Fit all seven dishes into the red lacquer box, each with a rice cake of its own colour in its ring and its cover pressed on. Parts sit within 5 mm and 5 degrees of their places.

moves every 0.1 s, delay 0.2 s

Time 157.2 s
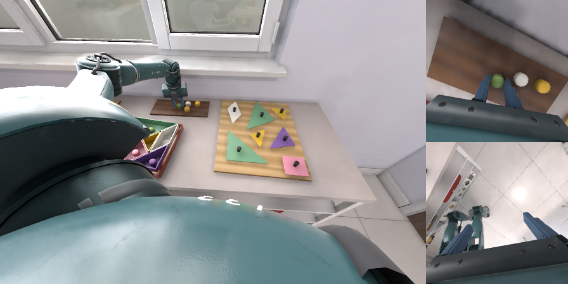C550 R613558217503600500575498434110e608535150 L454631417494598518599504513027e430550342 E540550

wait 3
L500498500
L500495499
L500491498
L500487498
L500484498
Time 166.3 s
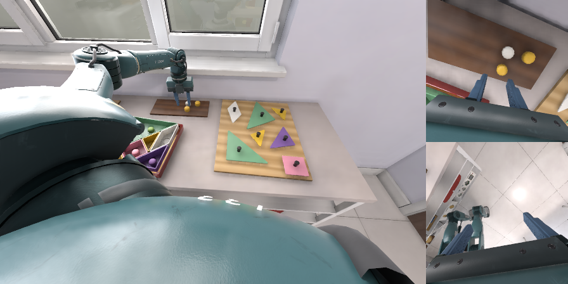C550 R613557217503600500575498434110e608535150 L465622408497600501600503502042e434547344 E540550

L501503501500500500497
L500501500500500500497
hold
hold
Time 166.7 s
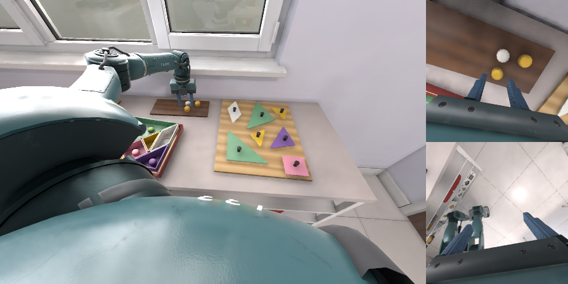C550 R613557217503600500575498434110e608535150 L466624409496600501600504502040e436548345 E540550

hold
hold
L500500500500500500503
hold
L500500500500500500497
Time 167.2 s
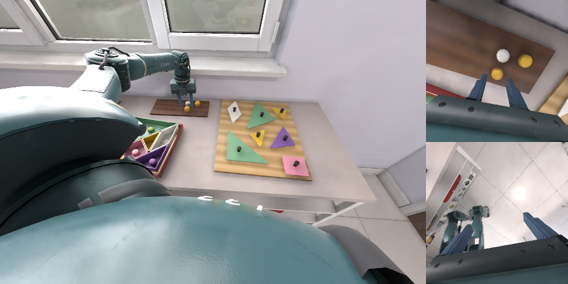C550 R613557217503600500575498434110e608535150 L466624409496600502600504502045e436548345 E540550

hold
hold
L500502500
L500503500
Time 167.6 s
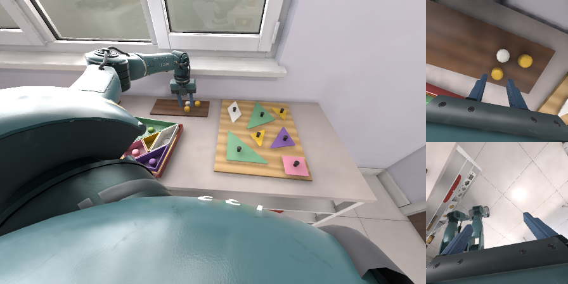C550 R613557217503600500575498434110e608535150 L466624409496600502600504502042e436548345 E540550

L500506499
L499509499500500500503
L499510499
L500509499
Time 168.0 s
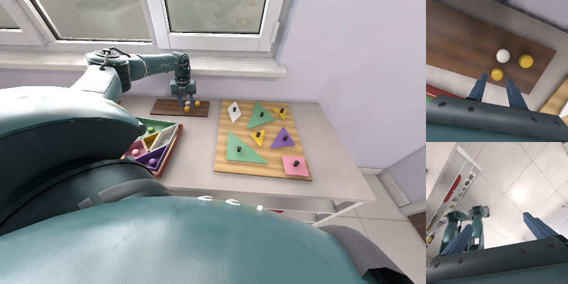C550 R613557217503600500575498434110e608535150 L466626409496600502600503502042e436549345 E540550

L500507499
L500505499500500500503
L500503499500501500497
hold
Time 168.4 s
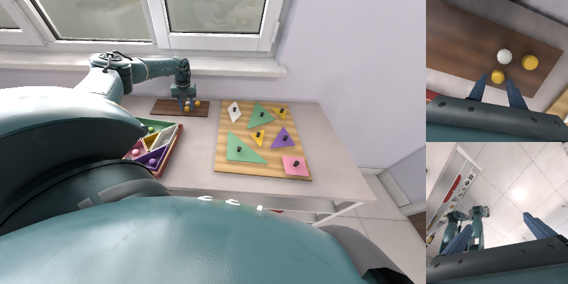C550 R613557217503600500575498434110e608535150 L466629409496600502600503502045e436550345 E540550

L500500500500500500500
hold
hold
L500500500500500500497
hold
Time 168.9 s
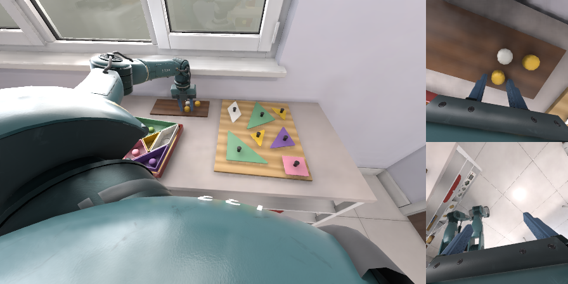C550 R613557217503600500575498434110e608535150 L466630409497600502600503502042e436551345 E540550

L500500500500500500497
hold
L500500500500500500497
hold
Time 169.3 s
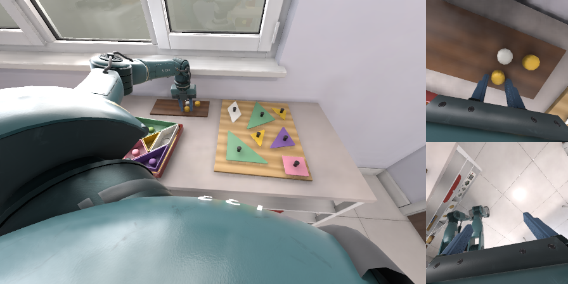C550 R613557217503600500575498434110e608535150 L466630409497600502600503502036e436551345 E540550

L500500500500500500497
hold
L500500500500500500497
hold
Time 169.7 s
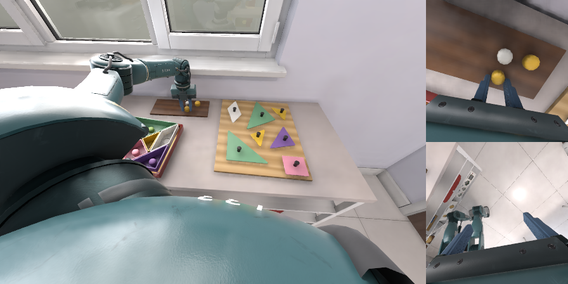C550 R613557217503600500575498434110e608535150 L466630409497600502600503502030e436551345 E540550

L500500500500500500497
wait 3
L500497500
L500494500
L500490500
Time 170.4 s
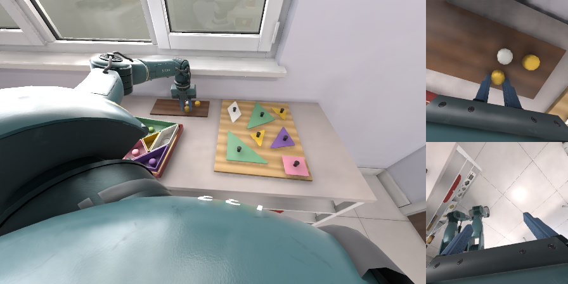C550 R613557217503600500575498434110e608535150 L466630408497600502600503502026e436550345 E540550

L499487500
L498483500
L498479498
L496481494
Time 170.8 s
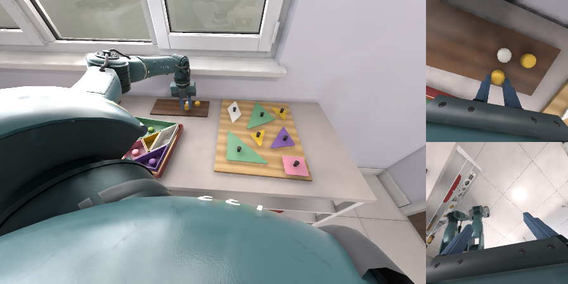C550 R613557217503600500575498434110e608535150 L466625408497600502600503502026e434548344 E540550

L492485489500501500500
L487490483500502500500
L483494478500502500500
L479498474500502500500
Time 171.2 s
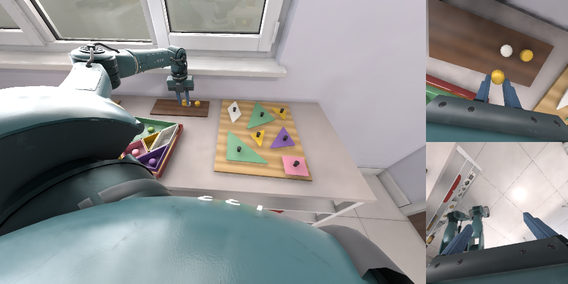C550 R613557217503600500575498434110e608535150 L463618405497600502600503501026e426545341 E540550

L477500472499503500500
L476500471499503500500
L476499471499503500500
L475499470500503500500
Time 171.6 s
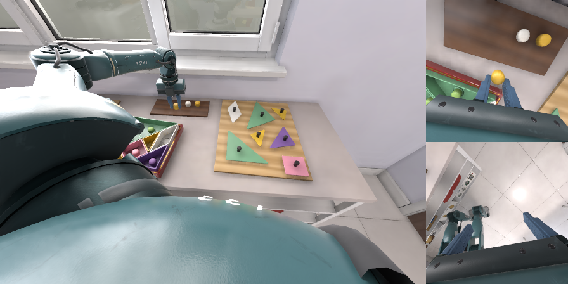C550 R613557217503600500575498434110e608535150 L454617393496600502600504497026e412542333 E540550

L476500469500502500500
L476501468499502500500
L476502469499503500500
L475501469499503500500e477496470
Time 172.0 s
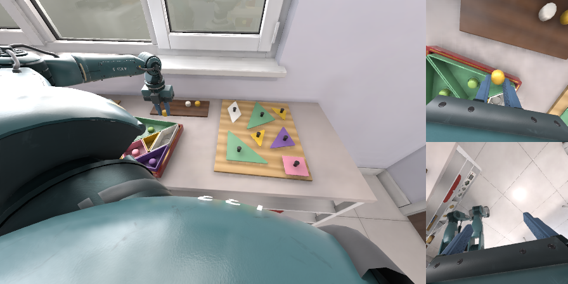C550 R613557217503600500575498434110e608535150 L444616382496600503600504493026e402540324 E540550

Re500500500 L475500470499503500500e479498468
L475499470500503500500
L475500469500503500500
L475500468499503500500
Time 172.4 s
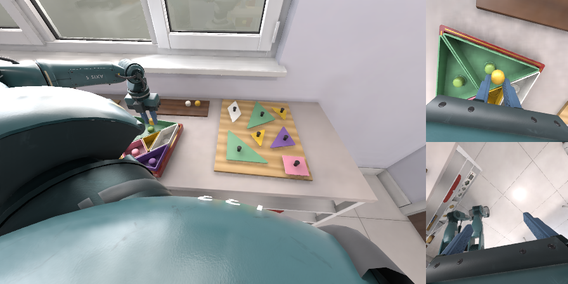C550 R613557217503600500575498434110e608536151 L433616368497600502599504489026e392538311 E540550

L476499467499502500500
L478499468500502500500e489495464
L479499468500503500500e491496463
L478500468500503500500e493494462
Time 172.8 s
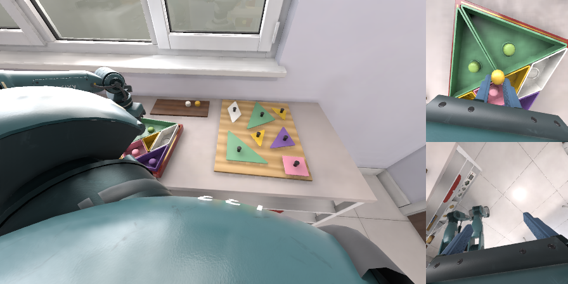C550 R613557217503600500575498434110e608535150 L421616352497600502599504484026e384534291 E540550

L477501468499503500500e495492463
L479501472e498493469
L482502478500502500500e499494474
Re500500500 L485504483500502500500e500496480
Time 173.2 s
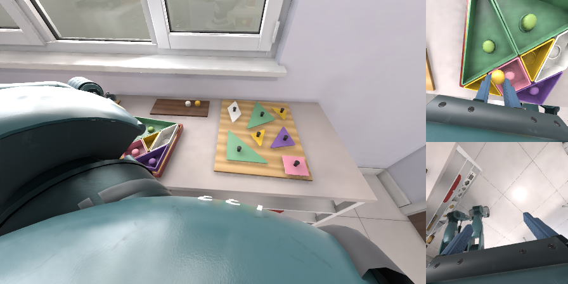C550 R613557217503600500575498434110e608536151 L412616339497600502598503480026e382531275 E540550

L489505488e500498486
L494508493
L498509498
L499509500
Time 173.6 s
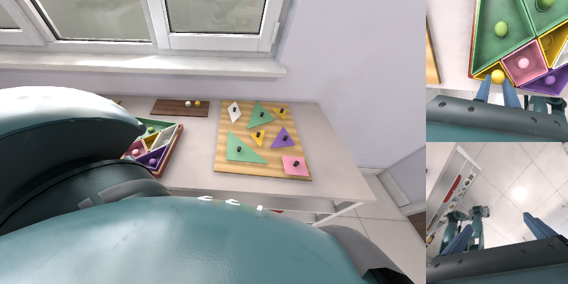C550 R613558217503600500575498434110e608535150 L406619332497600503598503478026e382531269 E540550

L500507500
L500505500
hold
L500501501
